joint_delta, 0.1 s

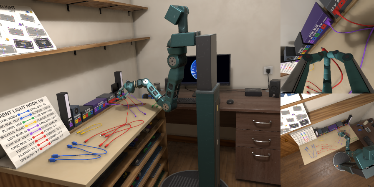R joints 18 9 122 49 -56 145, 577 -19 945, 69 27 -68, -63 -24 -74, 1, tips 0 -9 152, 8 4 149, -7 4 149. Torso joints 599. Base. Camera -419 1508 1426, 45 -86 -25, -89 -45 -9

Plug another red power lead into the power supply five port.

R541526443482539500499t500503499i486492490m513493490 B500500500
